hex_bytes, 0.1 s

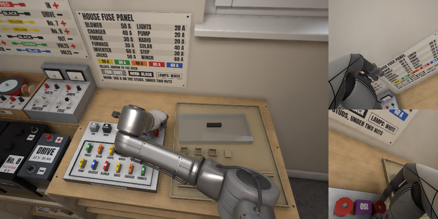R -55 647 440, -1 100 0, 58 0 81, 13, tips 15 31 134, 18 71 135, 7 49 68, -11 46 60. L -247 92 438, 0 100 0, -2 0 -100, 104, tips 9 10 133, 25 -112 135, 7 -113 135, -11 -113 131. Base. Camera 711, -2 76 65, 100 3 0

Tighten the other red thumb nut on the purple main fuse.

80780E79C800800800CF07F27E28017F38337FD8007FD83E7FF7F182A800800800800800800000800800800800800800800800800800800800800800800
